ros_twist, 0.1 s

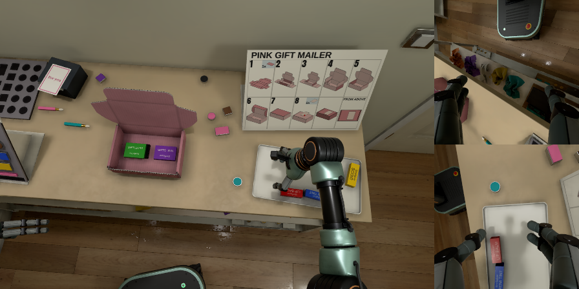R 452 -528 108, 9 25 -96, 93 -36 -1, 69, tips 0 -44 146, 12 43 147, -12 43 146. L 418 241 88, -1 -46 -89, 1 89 -46, 126, tips 0 75 145, 12 -74 147, -12 -74 147. Base. Camera 252 -298 1004, 34 -6 -94, -19 -98 0

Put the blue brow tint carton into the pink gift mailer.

right_twist: {linear: {x: -0.144, y: -0.243, z: -0.019}, angular: {x: 0.10, y: -0.01, z: -0.12}}
right_gripper: {position: 0.070}
right_thumb: {thumb_x: 0.000, thumb_y: 0.000, thumb_z: 0.000}
right_index: {index_x: 0.000, index_y: 0.000, index_z: 0.000}
right_middle: {middle_x: 0.000, middle_y: 0.000, middle_z: 0.000}
left_twist: {linear: {x: 0.000, y: 0.000, z: 0.000}, angular: {x: 0.00, y: 0.00, z: 0.00}}
left_gripper: {position: 0.126}
left_thumb: {thumb_x: 0.000, thumb_y: 0.000, thumb_z: 0.000}
left_index: {index_x: 0.000, index_y: 0.000, index_z: 0.000}
left_middle: {middle_x: 0.000, middle_y: 0.000, middle_z: 0.000}
cmd_vel: {linear: {x: 0.000, y: 0.000}, angular: {z: 0.00}}
